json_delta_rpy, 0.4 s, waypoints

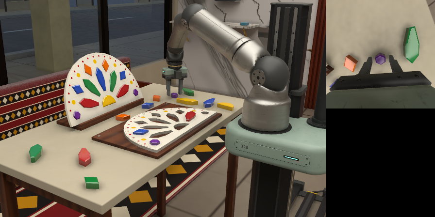R -328 -555 25, 0 0 -100, -83 55 0, 49. Base. Camera 1150 330 527, -80 -51 -32, -54 84 1

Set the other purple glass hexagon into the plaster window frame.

{"arm": {"position": {"x": 0.2, "y": -0.2, "z": 0.3}, "grip": 0.19}, "base": {"forward": -0.2, "left": 0.0, "turn_left": 0.0}}
